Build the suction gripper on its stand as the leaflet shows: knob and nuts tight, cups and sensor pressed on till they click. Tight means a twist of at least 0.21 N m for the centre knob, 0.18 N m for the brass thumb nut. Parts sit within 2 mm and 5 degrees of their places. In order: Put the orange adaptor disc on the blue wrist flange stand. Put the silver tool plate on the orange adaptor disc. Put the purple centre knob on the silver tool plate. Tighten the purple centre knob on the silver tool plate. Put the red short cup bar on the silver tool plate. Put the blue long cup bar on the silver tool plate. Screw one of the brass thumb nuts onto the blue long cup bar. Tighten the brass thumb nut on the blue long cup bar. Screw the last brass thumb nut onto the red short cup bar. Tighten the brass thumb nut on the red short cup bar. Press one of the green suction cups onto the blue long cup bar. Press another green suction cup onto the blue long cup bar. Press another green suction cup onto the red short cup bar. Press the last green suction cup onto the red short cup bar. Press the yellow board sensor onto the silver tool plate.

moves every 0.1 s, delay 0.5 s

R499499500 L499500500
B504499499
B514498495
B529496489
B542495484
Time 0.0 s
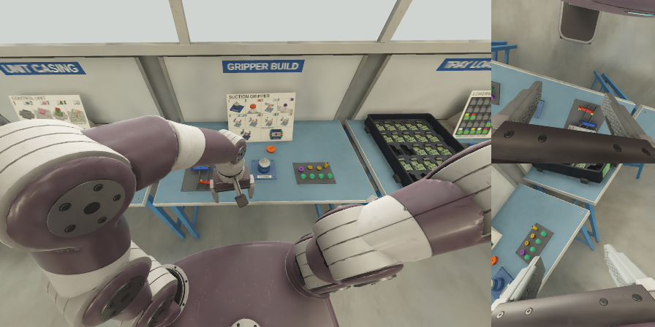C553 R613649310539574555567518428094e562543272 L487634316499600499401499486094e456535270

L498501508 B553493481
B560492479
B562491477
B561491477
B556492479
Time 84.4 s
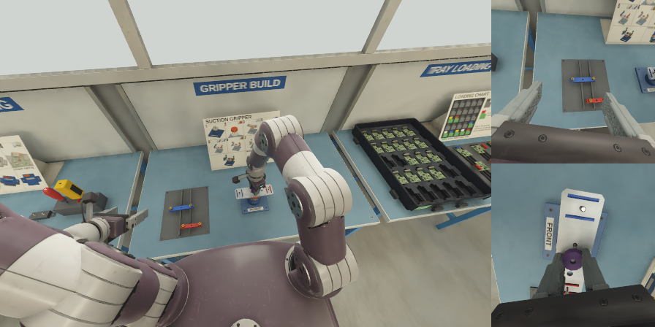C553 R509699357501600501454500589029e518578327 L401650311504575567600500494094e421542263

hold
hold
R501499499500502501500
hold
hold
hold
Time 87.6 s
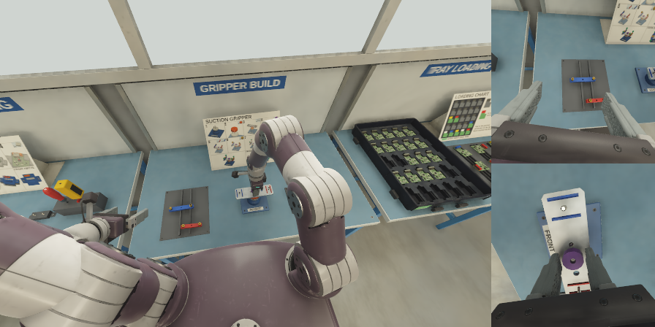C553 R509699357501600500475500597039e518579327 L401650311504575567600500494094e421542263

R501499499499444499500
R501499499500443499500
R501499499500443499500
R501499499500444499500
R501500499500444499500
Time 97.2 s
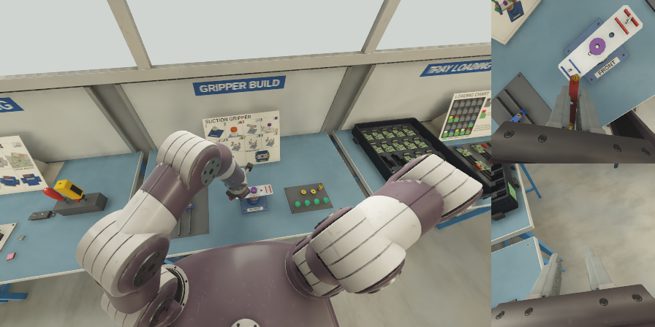C553 R621677289567574495493500400039e569566285 L489681345497595530574522437015e472566298

L522495511513487494500
L521495510513488493500
L519496509513489491500
L518496509513490490500
L518496508513490490500
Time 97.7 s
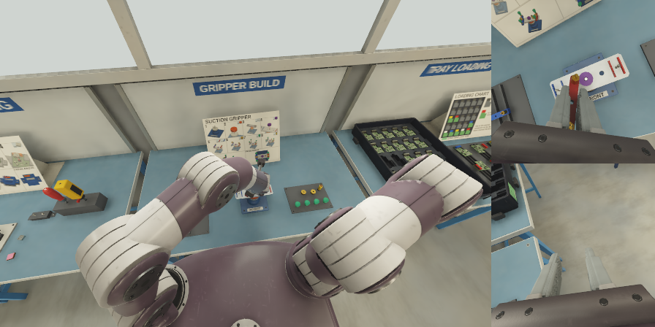C553 R621677289567574495493500400039e569566285 L503679351490588546589529466015e480574293

L517496508513491491500
L515497507512492492500
L513499507510493492500
L511502506509493493500
L509509504507495494500
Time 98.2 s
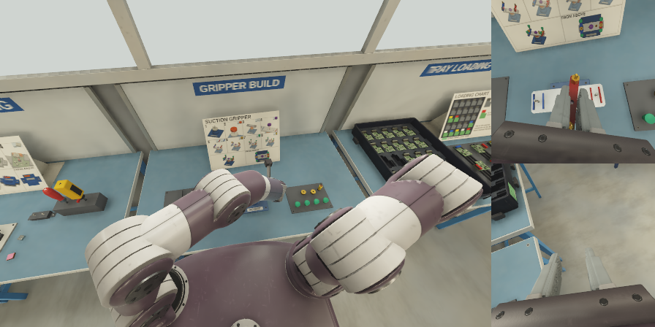C553 R621677289567574495493500400039e569566285 L514677356489577563598520492015e485582289

L507515503506496496500
Re502500500 L503518501e504525500
L500517500
L499514499
L499510499
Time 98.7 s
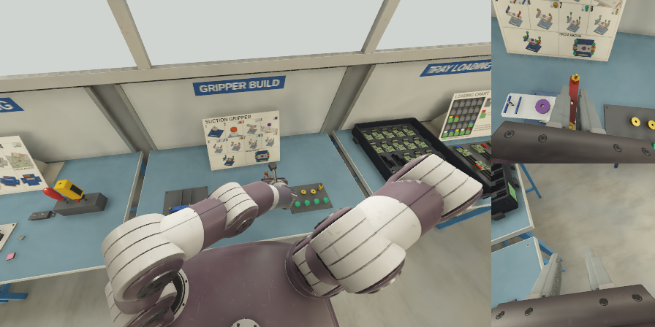C553 R621677289567574495493500400039e569566285 L522677361489565575599505510015e489591287

L499505499
hold
hold
hold
hold
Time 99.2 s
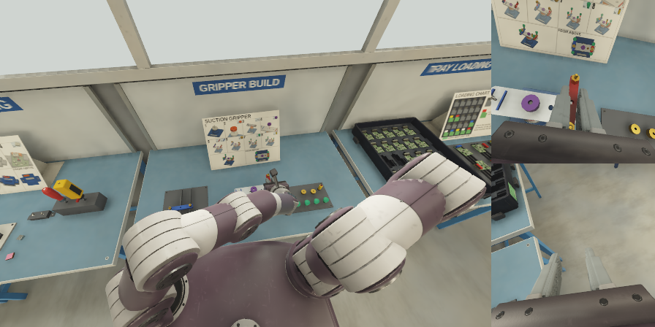C553 R621676289567574495493500400039e569565285 L524684361488562578599501514015e491600287

L498499499
hold
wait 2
L499500500
L499503500
L498505500501499499500
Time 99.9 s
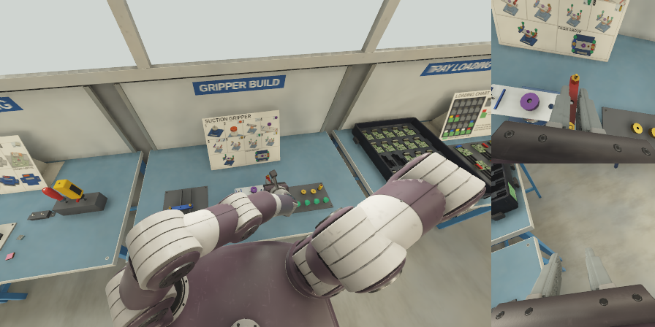C553 R621676289567574495493500400039e569565285 L524686361488562578599501514015e491601287

L498505500
L498505499
L499504499
L499505499
L499505499
L499505500
L499505500
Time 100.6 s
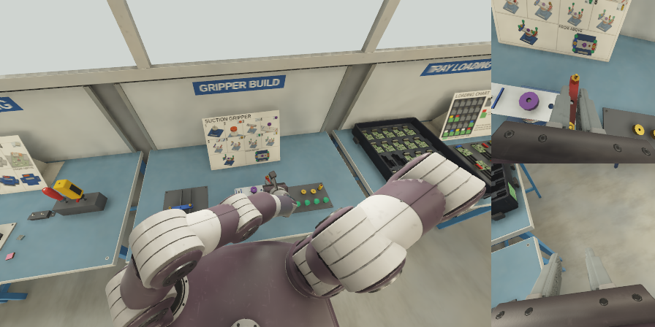C553 R621676289567574495493500400039e569565285 L524688362488561578599501515015e491603288

L499505499
L499505499500500500500
L500504499
L499505499
L499505499
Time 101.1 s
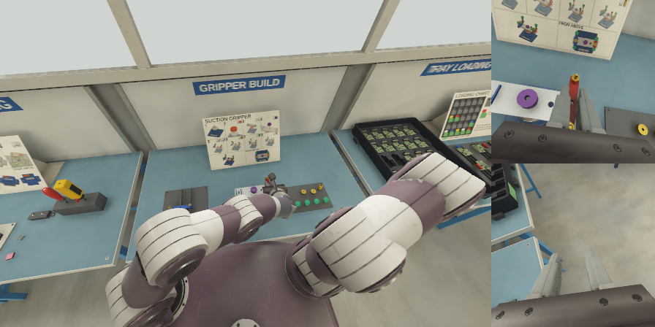C553 R621676289567574495493500400039e569565285 L524691362488561578599500515015e492606288

L499505499
L499505499
L499505499
L499505499
L500505499
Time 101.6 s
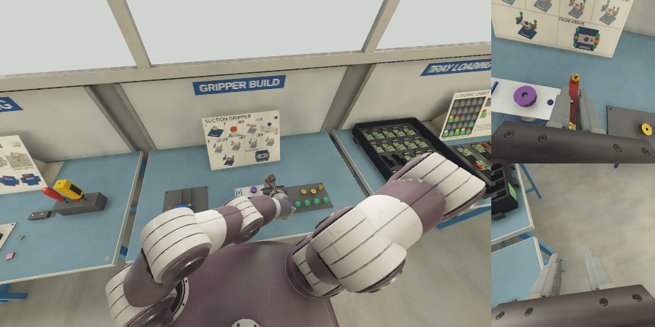C553 R621676289567574495493500400039e569565285 L524694362488561578599501515015e492608288

L500505499
hold
L500500500
hold
hold
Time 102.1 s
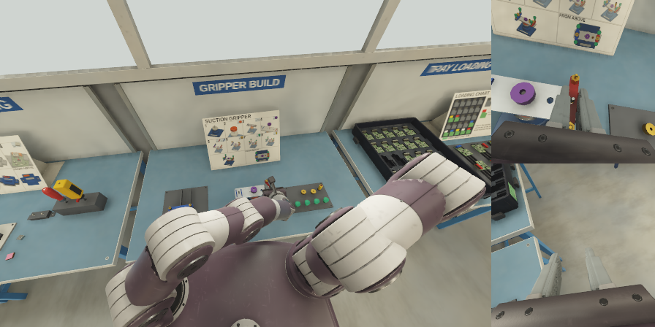C553 R621676289567574495493500400039e569565285 L524696362488561578599501515015e493611289

hold
hold
hold
L500500499499500500513
hold
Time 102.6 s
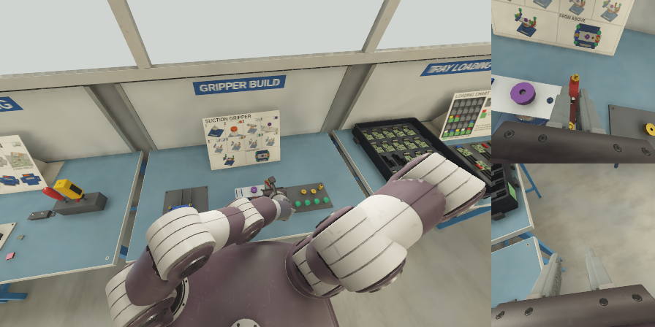C553 R622676289567574495493500400039e570565285 L524696362488561578599501515015e493611289

L500500499
hold
hold
hold
hold
hold
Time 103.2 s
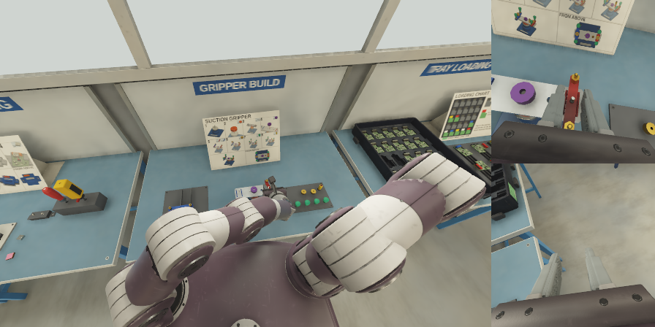C553 R621676289567574495493500400039e570565285 L524697362488562578599501515028e493610289

L499489499500500500510
L498479499
L492470498500497499500
L483467498500493499500
L470476496499488499500
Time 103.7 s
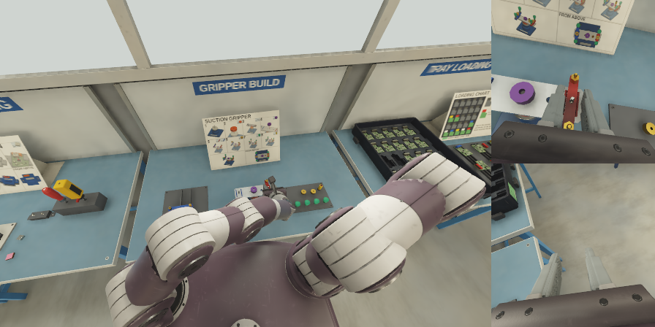C553 R621676289567574495493500400039e569565285 L524697362488562578599501515028e493610289

L458490495499483499500
L452501493499480498500
L451505493499479498500
L451507493498480499500
L451507492498480499500
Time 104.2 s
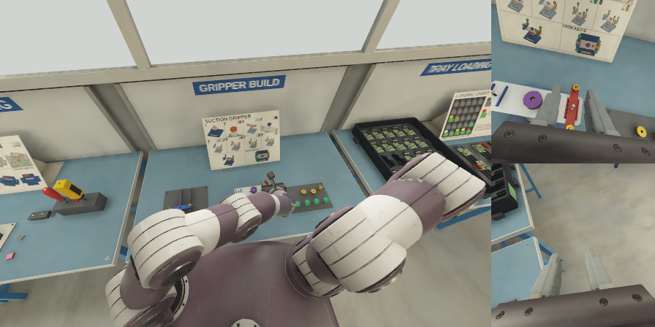C553 R621676289567574495492500400039e569565285 L521686361485562577598500519038e490601287

L451507492499479498500
L451506492499479498500
L452507491498480498500
L452507491498480499500
L452506491499480499500
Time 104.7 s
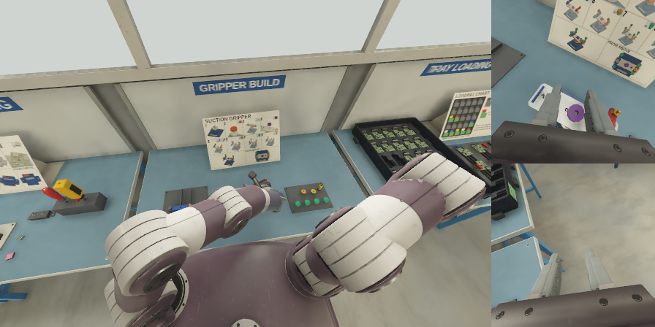C553 R621676289567574495493500400039e569565285 L499685359464564567587497549038e485596289

L453506491499480498500
L453506491499480498500
L453507490498480498500
L453507490498480498500
L455506491498480498500
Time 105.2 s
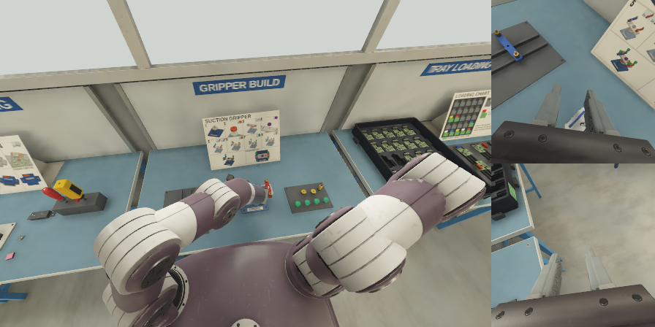C553 R621676289567574495493500400039e570565285 L475689355446568550565496576038e478596294

L455506491499480498500e478505512
Re500500499 L456506491499481499500e478507510
L458506490499482499500
L462505492499483499500
L466507493499485499500
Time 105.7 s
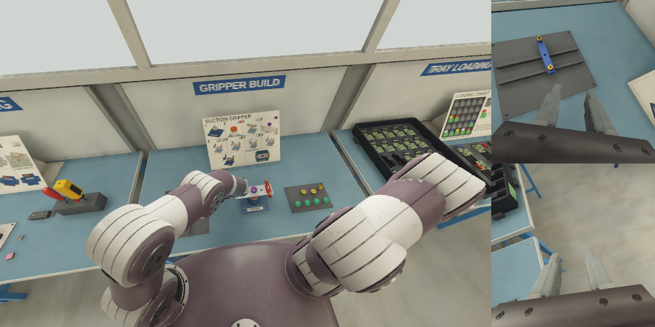C553 R621676289567574495493500400039e570565285 L451693351435571526534497594038e469596300

L470510493499487499500
L476514494499489499500
L482518496500492499500
L490519497
L497518499
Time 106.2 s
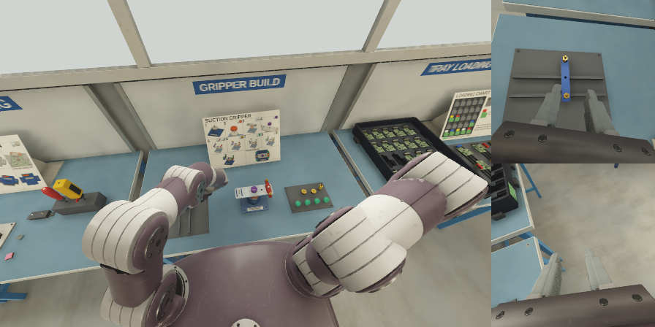C553 R622675289567574495493500400039e570564285 L429695347432574502501498600038e458598306

L500514499500500500500
L500510499
L499505500
L499502499
hold
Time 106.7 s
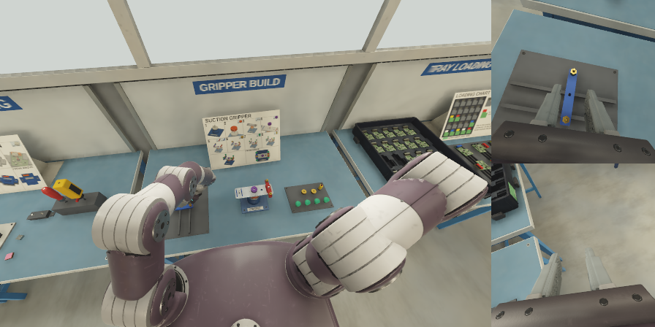C553 R622675289567574495493500400039e570564285 L418703345434575489484500599038e452605310

hold
hold
L494504497
L488508496
L487512495
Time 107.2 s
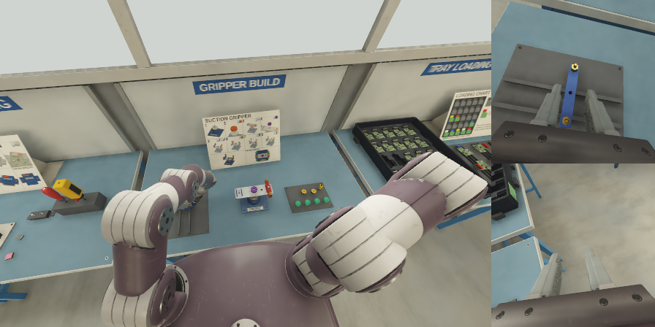C553 R622676289567574495493500400039e570564285 L418708345434575489484500599038e452609312

L489513496501501501500
L493512498
L498509498
L500504499
hold
hold
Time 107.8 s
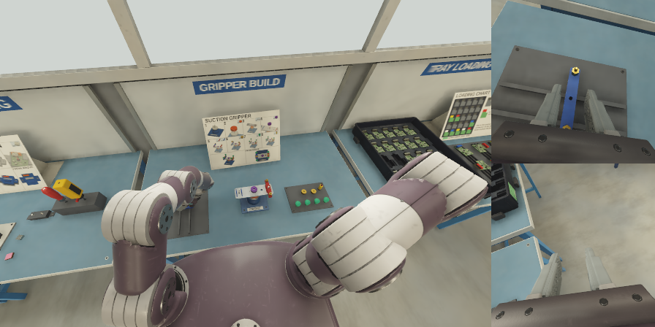C553 R622676289567574495493500400039e570564285 L415711344434575489484500599038e450611312

L499500499500500500462
hold
hold
L500499499
hold
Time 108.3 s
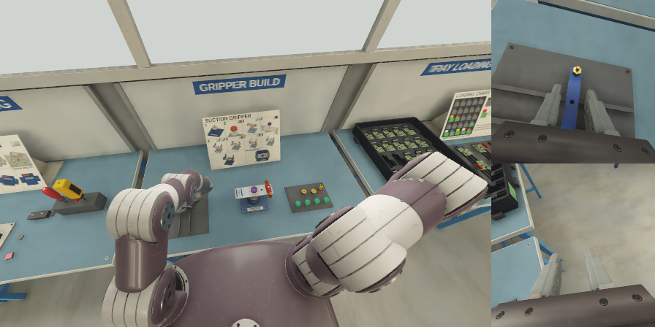C553 R622676289567574495493500400039e570564285 L413715343434574490485499599038e449614312

hold
hold
hold
hold
hold
L499490499
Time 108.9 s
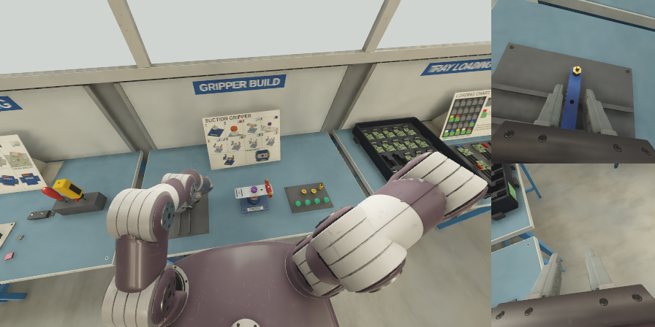C553 R622676289567574495493500400039e570564285 L413715343434574490485499599019e449615312

L500481499
L505473501500504499500
L512470502500508500500
L520474503500513500500
L526482504499516500500
L528487506499518500500
L529490506500518500500
L529491506500518500500
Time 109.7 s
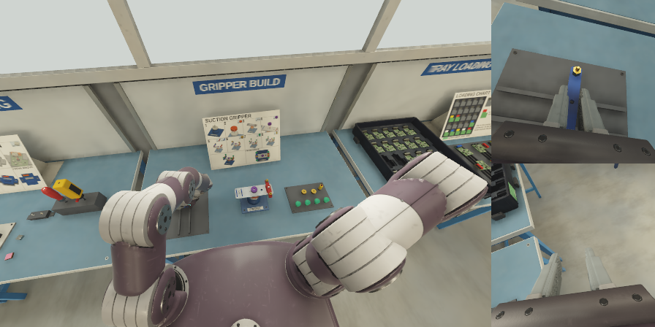C553 R622675289567574495492500400039e570564285 L414709344434575492487499599019e450608310

L529491505500519500500
L529490506500519500500
L530490506500519500500e513487492
L530491505500518499500
L530491506500518499500
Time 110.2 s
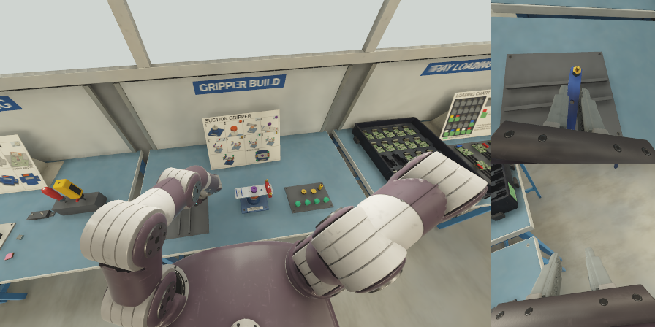C553 R622676289567574495492500400039e570564285 L427700347434574511515500599019e457599304

L530491505500519500500
L530490505500519500500
L530491505500519499500
L530490505500519499500
L530490505501518500500
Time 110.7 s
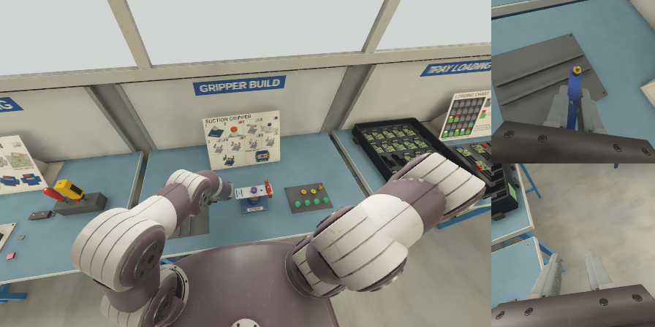C553 R622677289567574495492500400039e570566286 L443696350441574532547500588019e464594299

L530490505501518500500
L531491505500518499500
L530491504500518499500
L527491504500517500500
L525492503500516500500
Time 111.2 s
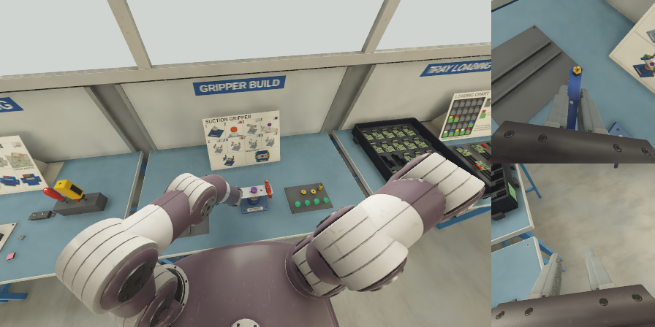C553 R622677289567574495492500400039e570566286 L459692353456575550574500567019e467590293

L523493503500514500500
L520494502500513500500
L518495502500511499500
L515498501500509499500
L511502501500507500500
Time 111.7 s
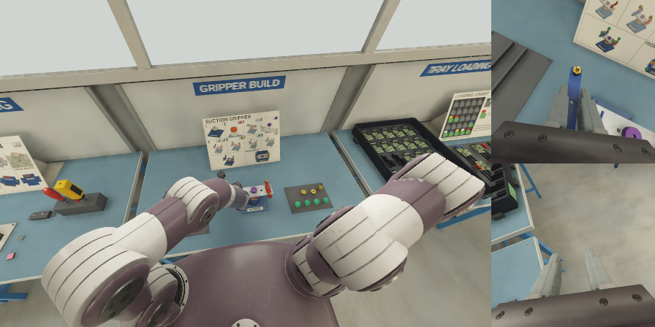C553 R621677289567574495492500400039e570566286 L475687355473574562592499540019e469586288

L508506501500505500500
L504508500
L501507500501501499500
L499504499
hold
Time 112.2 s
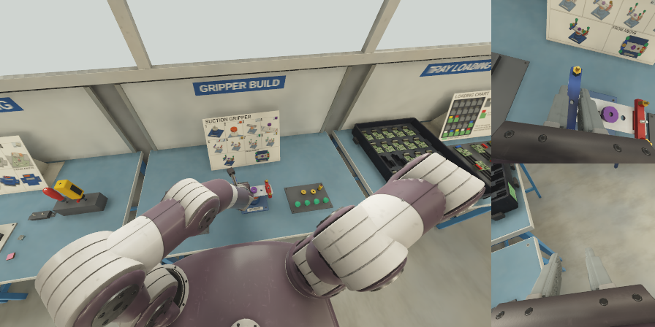C553 R621677289567574495493500400039e570566286 L486685356488574566598499520019e469585287

hold
hold
hold
L499501500
L500502500
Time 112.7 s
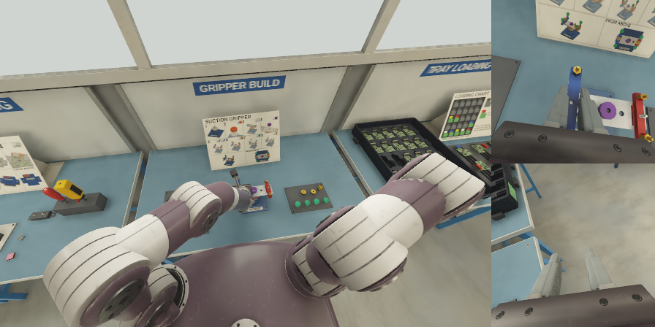C553 R621677289567574495493500400039e570566285 L488689356491574566599499515019e470589287

L500503499e504501503
L500503499e505500504
L499504499e504502504
L499505499e503503503
Re499500500 L499505499e503502505
L499505499e504503504
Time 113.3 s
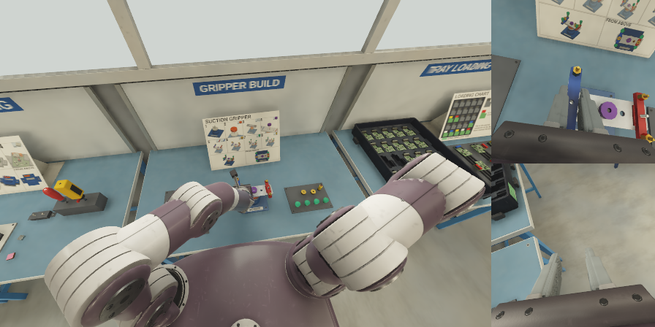C553 R621677289567574495493500400039e570566286 L489689357491574566599499515019e470589287

L499506499e503504503
L499505499e503504503
L499505499e503503504
L499505499e503503504
L499505499
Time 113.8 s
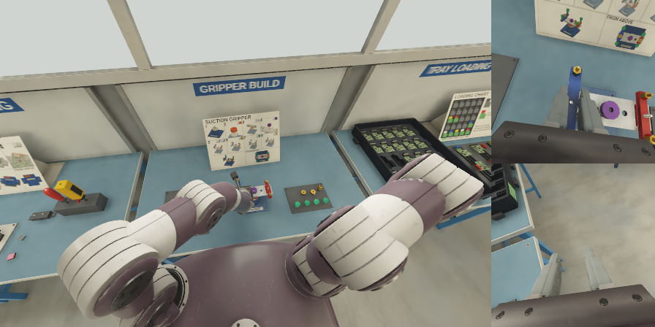C553 R621678289567574495493500400039e570566286 L489692357491574567599499515019e472591289

L499505499
L499507499
L499500500500500500500
L499500500499500500500
hold
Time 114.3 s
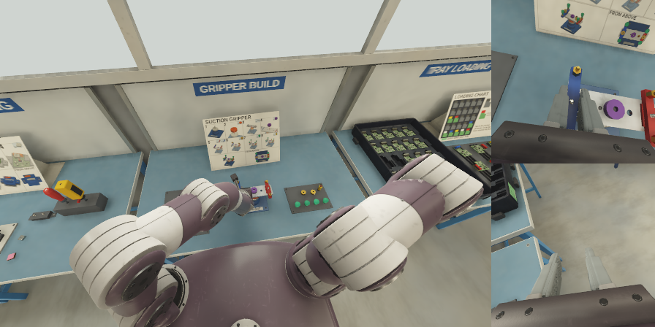C553 R621678289567574495493500400039e570566286 L489696356491574567599499515019e473592291

hold
hold
hold
hold
L499500499498500502500
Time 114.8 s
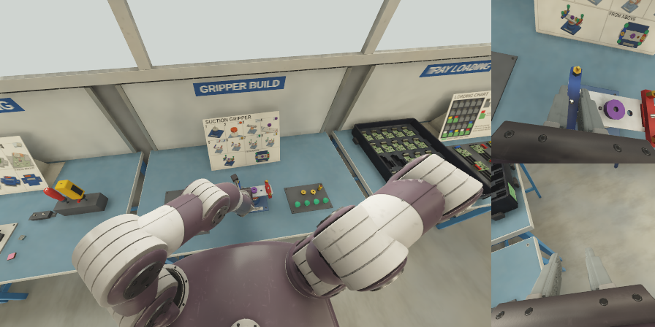C553 R622678289567574495493500400039e570566286 L489696357490573567599499515019e474593291

L500501498496500506500
L499501499495500502500
L498501500494500494500
L498500499499500490500
L497499498507500491500e489505491
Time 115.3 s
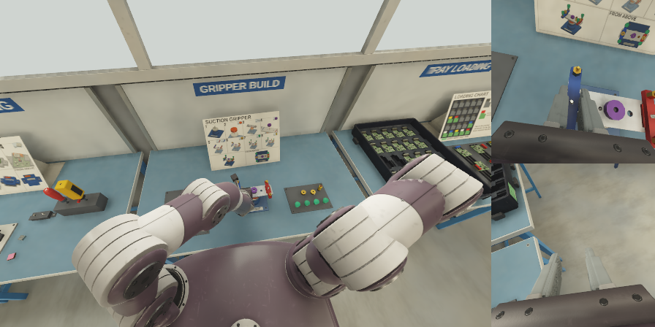C553 R622678289567574495493500400039e570566286 L489696357490574567599500515019e474593291

L499499498511500498500
L500499497509500506500
L500499498503500507500
L500501499495500502500
L499502499493500499500
